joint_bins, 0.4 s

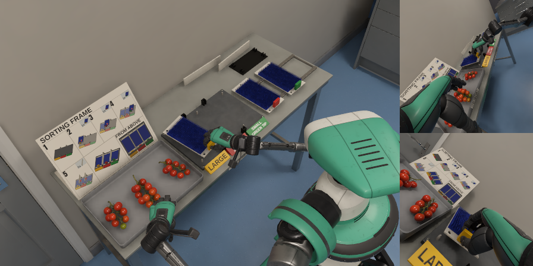R joints 46 11 -52 107 -9 -73 44, 570 58 947, 49 6 -87, 85 22 49, 9, tips 15 37 123, 22 61 125, 4 60 125, -13 60 122, -28 59 109. L joints 78 113 -61 111 136 -65 -50, 382 419 1065, 12 -12 -99, -69 70 -17, 96, tips 15 12 123, 21 -106 124, 4 -106 125, -13 -107 122, -28 -104 102. Torso joints 230. Base. Camera -116 697 2189, 48 -41 -78, -70 -72 -5

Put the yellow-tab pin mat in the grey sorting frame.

129 125 125 124 126 129 130 0 128 128 129 128 127 128 128 128 128 128 128 128 128 128 128 128 128 128 128 128 128 128 255 128 128 128 128 128 128 128 128 128 128 128 128 128 128 128 128 128 128 128
